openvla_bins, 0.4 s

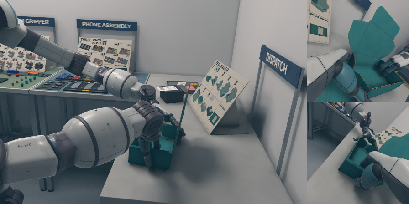R -14 217 1030, 0 94 34, 24 -33 91, 4, tips 21 49 152, 30 72 154, 6 74 153. L 19 139 1230, -28 75 -60, -96 -16 25, 119, tips 31 25 148, 28 -169 129, 5 -154 150. Base. Camera 1447, 4 -93 -36

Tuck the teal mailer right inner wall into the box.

128 128 128 128 128 128 0 128 128 128 128 128 128 128 128 128 128 128 128 128 128 128 255 128 128 128 130 128 129 129 135 130 128 128 128
